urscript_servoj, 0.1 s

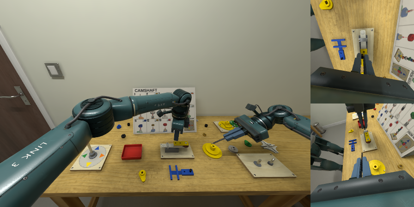R joints 59 70 -56 79 -46 86 -84, 460 -330 964, -1 82 -58, 100 0 -1, 4. L joints 95 -10 -96 55 -82 87 138, 495 -109 934, 0 0 -100, 96 -29 0, 9. Torso joints 355. Base. Camera 121 -1 1312, 89 -1 -46, -1 -100 0
servoj([1.0253, 1.2158, -0.9767, 1.3864, -0.8105, 1.5093, -1.4702]) # right
rq_move(245) # right
servoj([1.6590, -0.1810, -1.6767, 0.9608, -1.4276, 1.5251, 2.4119]) # left
rq_move(234) # left
set_torso([0.355])
set_base([0.000, 0.000, 0.0000])

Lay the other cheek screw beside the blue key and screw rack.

rq_move(254) # right
servoj([1.6583, -0.1770, -1.6729, 0.9807, -1.4318, 1.5258, 2.3060]) # left
rq_move(239) # left
